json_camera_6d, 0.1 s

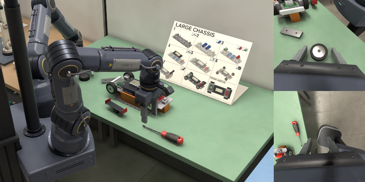R 45 89 1489, 1 84 54, -62 43 -65, 48. L -271 -83 2120, 28 91 -31, -94 19 -28, 76. Base. Camera 1101, -1 -84 -54
{"right": {"position": [0.045, 0.089, 1.489], "rotation": [0.782, 0.332, -0.528, -0.623, 0.428, -0.655], "gripper": 0.048}, "left": {"position": [-0.271, -0.083, 2.120], "rotation": [0.195, -0.369, -0.909, -0.940, 0.194, -0.280], "gripper": 0.076}, "base": [0.000, 0.000, 0.000]}

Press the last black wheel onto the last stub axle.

{"right": {"position": [0.045, 0.089, 1.489], "rotation": [0.782, 0.333, -0.527, -0.623, 0.428, -0.654], "gripper": 0.048}, "left": {"position": [-0.271, -0.077, 2.123], "rotation": [0.196, -0.366, -0.910, -0.940, 0.194, -0.281], "gripper": 0.076}, "base": [0.000, 0.000, 0.000]}
